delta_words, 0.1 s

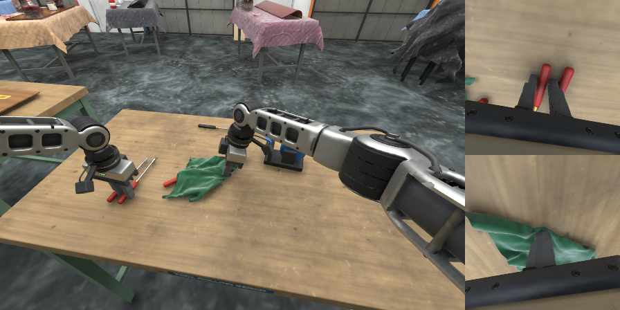R -19 456 418, -28 96 -5, 2 -4 -100, 0. L -304 458 338, 0 100 0, -97 0 26, 20. Base. Camera 1321, 0 68 74, 100 0 0

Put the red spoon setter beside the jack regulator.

R right 1 down 7 near 1 tipaway 0 open 1 L right 2 up 9 away 1 cw 2 B500500500
